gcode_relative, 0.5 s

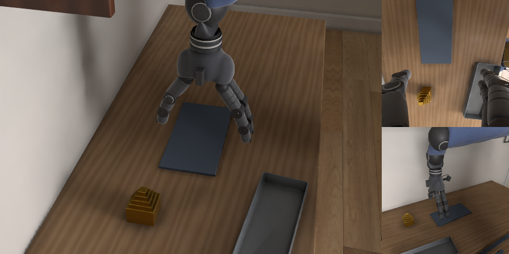R 671 -130 147, -1 0 -100, -98 19 1, 152, tips 0 -92 177, 15 91 178, -15 91 179. Camera 635 784 833, 6 -79 -61, -100 -8 1

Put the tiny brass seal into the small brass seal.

M2
